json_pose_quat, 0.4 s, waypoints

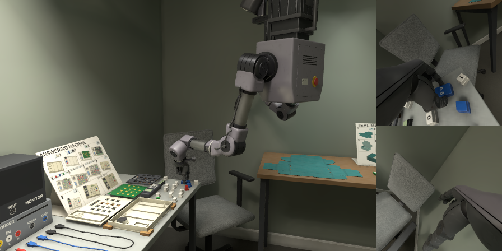R 592 -425 369, 0 0 -100, 100 0 0, 96, tips 15 -12 123, 26 105 124, 5 106 125, -16 106 122, -40 102 103. L 488 202 19, 0 0 -100, -61 79 1, 16, tips 15 -25 124, 22 -68 126, 5 -44 74, -11 -40 67, -27 -38 60. Base. Camera -667 1191 543, 74 -65 -14, -66 -75 -1
{"right": {"position": [0.592, -0.425, 0.369], "rotation": [0.000, -0.707, -0.707, 0.000], "gripper": 0.096, "thumb": [0.015, -0.012, 0.123], "index": [0.026, 0.105, 0.124], "middle": [0.005, 0.106, 0.125], "ring": [-0.016, 0.106, 0.122], "little": [-0.040, 0.102, 0.103]}, "left": {"position": [0.488, 0.202, 0.019], "rotation": [0.001, 0.323, -0.946, -0.003], "gripper": 0.016, "thumb": [0.015, -0.025, 0.124], "index": [0.022, -0.068, 0.126], "middle": [0.005, -0.044, 0.074], "ring": [-0.011, -0.040, 0.067], "little": [-0.027, -0.038, 0.060]}, "base": [0.000, 0.000, 0.000]}

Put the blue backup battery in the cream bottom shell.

{"left": {"position": [0.488, 0.202, 0.021], "gripper": 0.010, "thumb": [0.015, -0.026, 0.123], "index": [0.022, -0.064, 0.126], "middle": [0.005, -0.044, 0.075]}}
